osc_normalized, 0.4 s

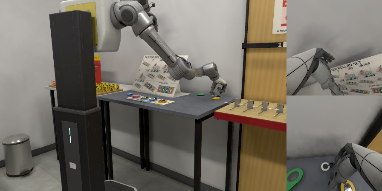R 704 -538 879, 25 25 -94, 71 -71 0, 26, tips 15 22 122, 17 80 124, 6 47 80, -11 43 71. L 675 -41 1347, 0 0 -100, -100 0 0, 104, tips 9 10 133, 25 -112 135, 7 -113 135, -11 -113 131. Base. Camera -950 -919 1196, 84 51 -19, 51 -86 -3

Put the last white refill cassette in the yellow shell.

[0.136, 0.135, -0.093, 0.003, 0.002, 0.021, 0.50, 0.000, 0.000, 0.000, 0.000, 0.000, 0.000, 0.000, 0.000, 0.000, 0.000, 0.000, 0.000, 0.000, 0.000, 0.000, 0.000, 0.000, 0.000, -1.00, 0.000, 0.000, 0.000, 0.000, 0.000, 0.000, 0.000, 0.000, 0.000, 0.000, 0.000, 0.000, 0.000, 0.000, 0.000]
